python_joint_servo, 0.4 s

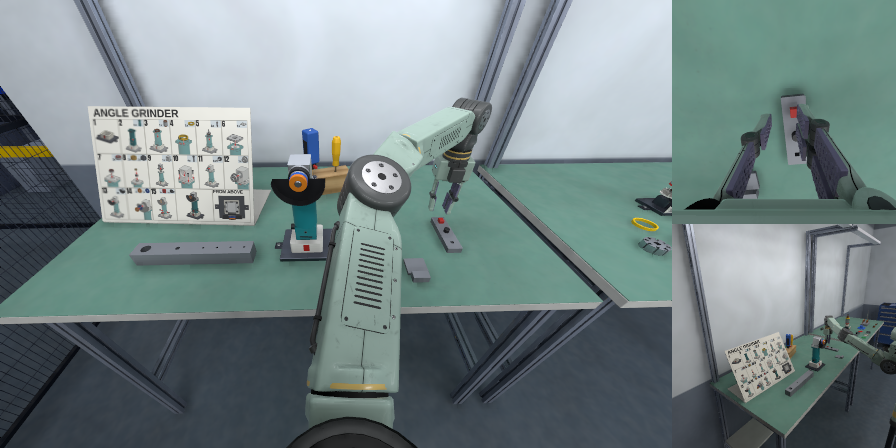R joints -7 111 102 48 67 94 -44, 868 -199 78, 2 0 -100, 7 -100 0, 32. Torso joints 620. Base. Head 9 39. Camera 241 12 481, 77 12 -63, 15 -99 0
arm.servo_j([-0.119, 1.929, 1.785, 0.836, 1.178, 1.639, -0.767])
arm.gripper.move(0.032)
torso.move(0.620)
base.move(0.000, 0.000, 0.000)
head.move(0.149, 0.679)

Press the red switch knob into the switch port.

arm.servo_j([-0.071, 1.911, 1.800, 0.806, 1.170, 1.652, -0.871])
